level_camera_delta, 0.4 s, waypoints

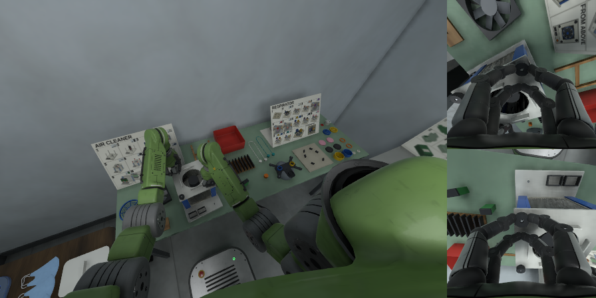R -61 713 361, -3 100 6, -88 0 -48, 15, tips 19 -15 145, 18 17 145, -18 3 145, -18 -6 145. L -251 712 420, 7 100 0, 5 0 100, 16, tips 19 16 145, 18 -16 146, -18 -5 145, -18 4 146. Base. Head -21 52. Camera 885, 0 79 62, 100 0 0

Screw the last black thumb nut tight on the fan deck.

R499499503501500500485t500529483i501458473m500459467r500540469 L499500496500530500485t499469482i501543472m500538469r500460467 B500500500 E500500
